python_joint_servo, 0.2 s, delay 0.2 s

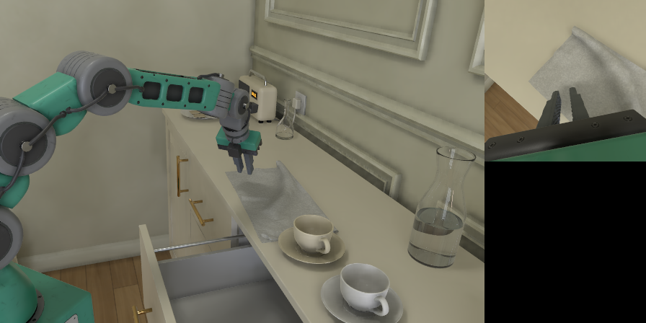R joints 18 30 24 57 -14 40 -10, 748 -159 918, 49 3 -87, 6 -100 0, 19. Torso joints 459. Camera -287 -602 1418, 84 37 -39, 42 -91 4
arm.servo_j([0.323, 0.528, 0.416, 0.995, -0.244, 0.705, -0.172])
arm.gripper.move(0.019)
torso.move(0.459)

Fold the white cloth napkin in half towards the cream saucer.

arm.servo_j([0.189, 1.005, 0.169, 0.542, -0.131, 1.004, -0.056])
torso.move(0.457)
